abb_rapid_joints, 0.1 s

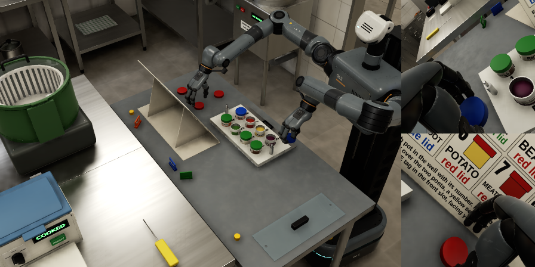R joints 43 97 -54 99 100 -39 -3, 586 -470 48, 0 0 -100, 96 26 0, 66, tips 16 6 124, 27 88 125, 6 88 125, -13 40 67. L joints 113 50 -89 125 -103 86 -68, 395 -2 119, 1 1 -100, -98 -21 -1, 44, tips 17 -15 124, 26 -75 125, 6 -75 125, -14 -42 57. Torso joints 581. Base. Camera 1240 1019 1349, -29 -67 -68, -90 43 -3
T_ROB_R: MoveAbsJ [42.9,97.4,-54.1,98.9,99.7,-39.0,-2.8], vmax, fine, tool0;
T_ROB_R: g_MoveTo 65.7;
T_ROB_R: Set_thumb [16.5,5.6,123.6];
T_ROB_R: Set_index [27.3,87.7,124.9];
T_ROB_R: Set_middle [5.6,88.0,124.7];
T_ROB_R: Set_ring [-13.1,40.3,66.6];
T_ROB_L: MoveAbsJ [112.7,49.6,-88.5,125.2,-103.5,85.6,-67.7], vmax, fine, tool0;
T_ROB_L: g_MoveTo 43.9;
T_ROB_L: Set_thumb [16.9,-14.8,123.5];
T_ROB_L: Set_index [26.1,-75.2,124.6];
T_ROB_L: Set_middle [5.6,-75.1,124.5];
T_ROB_L: Set_ring [-13.5,-42.5,57.1];
Set_torso [581.0];
Set_base [0.0,0.0,0.0];

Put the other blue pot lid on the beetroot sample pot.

T_ROB_R: g_MoveTo 66.0;
T_ROB_R: Set_thumb [16.6,5.3,123.6];
T_ROB_R: Set_index [27.7,87.8,124.9];
T_ROB_R: Set_middle [5.6,88.2,124.8];
T_ROB_R: Set_ring [-13.3,40.8,66.4];
T_ROB_L: MoveAbsJ [111.7,48.1,-87.7,122.3,-105.2,80.7,-75.7], vmax, fine, tool0;
T_ROB_L: g_MoveTo 29.0;
T_ROB_L: Set_thumb [17.9,-24.8,122.5];
T_ROB_L: Set_index [26.1,-71.0,123.7];
T_ROB_L: Set_middle [5.6,-71.0,123.6];
T_ROB_L: Set_ring [-13.5,-42.4,57.3];
Set_base [-0.1,0.0,0.0];
